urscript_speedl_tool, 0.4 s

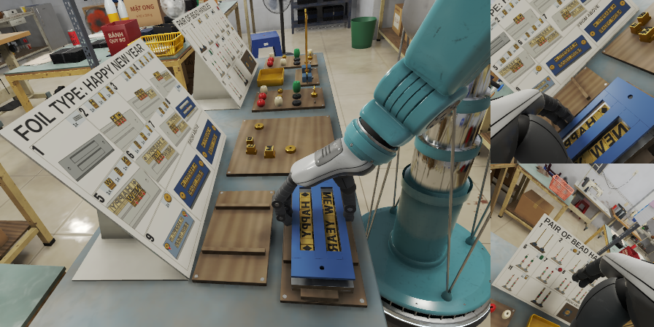R 78 60 954, 0 100 0, -92 0 38, 96, tips 15 -12 123, 21 106 124, 4 106 125. L 69 344 346, 0 100 0, 99 0 -14, 75, tips 15 -1 125, 21 -91 125, 4 -92 125. Base. Camera 379, -7 56 82, 99 13 0

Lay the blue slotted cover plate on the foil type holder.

speedl(in_tool([0.000, 0.000, 0.000, 0.00, 0.00, 0.00]), a=5) # right
rq_move(0) # right
set_thumb([0.000, 0.000, 0.000]) # right
set_index([0.000, 0.000, 0.000]) # right
set_middle([0.000, 0.000, 0.000]) # right
speedl(in_tool([-0.001, 0.000, 0.008, -0.02, -0.07, 0.00]), a=5) # left
rq_move(94) # left
set_thumb([0.000, 0.000, 0.000]) # left
set_index([0.000, 0.000, 0.000]) # left
set_middle([0.000, 0.000, 0.000]) # left
set_base([0.000, 0.000, 0.000])
